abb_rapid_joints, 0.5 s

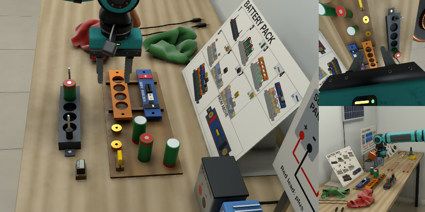R joints 1 4 93 0 83 -93, 697 -7 160, 0 1 -100, -100 -4 0, 50. Camera 648 -741 719, 17 74 -65, 99 -13 11
MoveAbsJ [0.7,3.8,93.4,0.3,82.8,-92.8], vmax, fine, tool0;
g_MoveTo 50.4;

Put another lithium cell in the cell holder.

MoveAbsJ [5.2,10.8,90.7,0.1,78.2,-97.3], vmax, fine, tool0;
g_MoveTo 47.4;
